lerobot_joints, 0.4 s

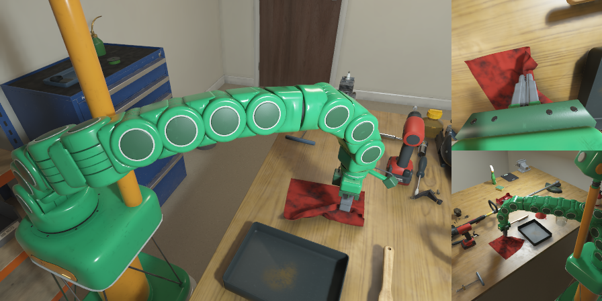R joints -78 24 -25 5 15 28 -145, -287 706 821, -1 0 -100, 100 0 -1, 2. Camera 376 672 1460, -73 -36 -58, -41 91 -6
{"j1.pos": -78.3, "j2.pos": 23.7, "j3.pos": -25.1, "j4.pos": 4.8, "j5.pos": 14.9, "j6.pos": 27.7, "j7.pos": -144.7, "grip.pos": 2}

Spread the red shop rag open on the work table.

{"j1.pos": -86.8, "j2.pos": 27.2, "j3.pos": -22.0, "j4.pos": 1.4, "j5.pos": 7.4, "j6.pos": 29.3, "j7.pos": -139.6, "grip.pos": 4}
